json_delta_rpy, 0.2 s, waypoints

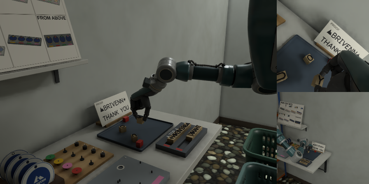R 493 -312 66, 0 0 -100, 100 -8 0, 10, tips 15 29 124, 16 63 125, 7 45 63, -10 42 56, -22 42 51. Base. Camera 87 390 412, 49 -83 -29, -87 -50 -3

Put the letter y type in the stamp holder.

{"arm": {"position": {"x": -32.1, "y": 0.9, "z": 1.5}, "rotation": {"roll": -0.2, "pitch": 0.5, "yaw": -0.5}, "grip": 0.00, "thumb": {"thumb_x": 1.2, "thumb_y": 8.6, "thumb_z": -2.0}, "index": {"index_x": 0.2, "index_y": -8.1, "index_z": -1.8}, "middle": {"middle_x": 0.0, "middle_y": 0.2, "middle_z": -0.1}, "ring": {"ring_x": -0.1, "ring_y": 0.3, "ring_z": -0.2}, "little": {"little_x": 0.6, "little_y": -0.8, "little_z": 0.5}}, "base": {"forward": 0.3, "left": 0.0, "turn_left": 0.0}}
